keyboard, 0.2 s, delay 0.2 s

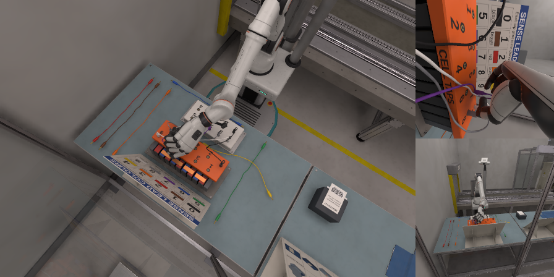R -121 954 337, -79 59 17, -25 -5 -97, 13, tips 24 42 155, 25 91 157, 9 62 105, -14 58 92, -31 57 81. Base. Camera 1113, 5 94 35, 100 -5 0

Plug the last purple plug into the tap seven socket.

> a2 s2 x8 thumb 0 4 0 index 0 -3 0 little 1 0 0
